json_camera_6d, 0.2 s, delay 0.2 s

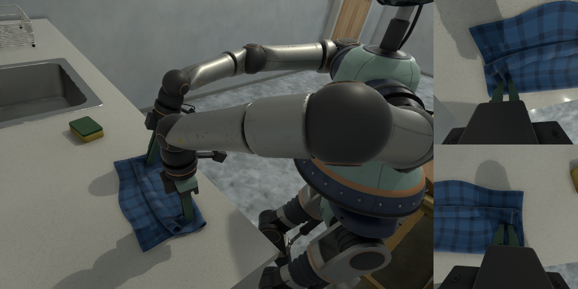R -186 39 774, -38 82 42, -42 -56 71, 8. L -67 155 634, 2 77 64, -42 -57 70, 10. Camera 1431, 9 -80 -59
{"right": {"position": [-0.186, 0.039, 0.774], "rotation": [-0.822, -0.091, -0.562, -0.424, -0.562, 0.710], "gripper": 0.008}, "left": {"position": [-0.067, 0.155, 0.634], "rotation": [-0.905, 0.287, -0.313, -0.424, -0.570, 0.703], "gripper": 0.010}}

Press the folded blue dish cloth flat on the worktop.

{"right": {"position": [-0.206, 0.032, 0.764], "rotation": [-0.789, -0.162, -0.593, -0.418, -0.565, 0.711], "gripper": 0.008}, "left": {"position": [-0.089, 0.151, 0.614], "rotation": [-0.905, 0.287, -0.313, -0.424, -0.568, 0.705], "gripper": 0.008}}
